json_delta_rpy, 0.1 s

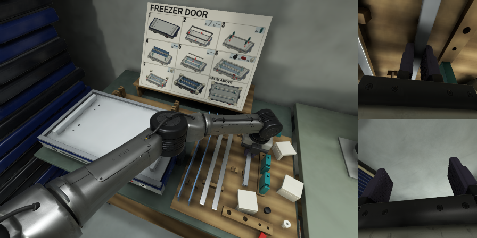R 309 -400 304, 0 0 -100, 0 -100 0, 94. L 674 96 28, 0 0 -100, 38 -93 0, 15. Base. Head 44 48. Camera 217 54 624, 48 46 -74, 69 -72 0

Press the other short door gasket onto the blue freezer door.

{"left": {"position": {"x": 0.0, "y": 0.0, "z": 1.6}, "grip": 0.00}}
